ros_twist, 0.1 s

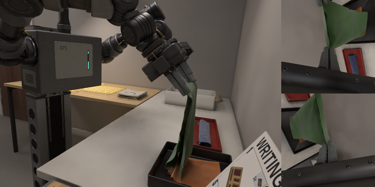R 733 -93 1064, 60 27 -75, 74 16 65, 3. L 707 27 1079, 67 -8 -74, -70 27 -67, 2. Base. Camera 916 -581 1161, -54 81 -22, 82 57 5

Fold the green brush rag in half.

right_twist: {linear: {x: 0.052, y: 0.009, z: -0.042}, angular: {x: -0.01, y: -0.07, z: 0.00}}
right_gripper: {position: 0.000}
left_twist: {linear: {x: 0.054, y: 0.015, z: -0.042}, angular: {x: 0.05, y: -0.08, z: 0.00}}
left_gripper: {position: 0.000}
cmd_vel: {linear: {x: 0.000, y: 0.000}, angular: {z: 0.00}}
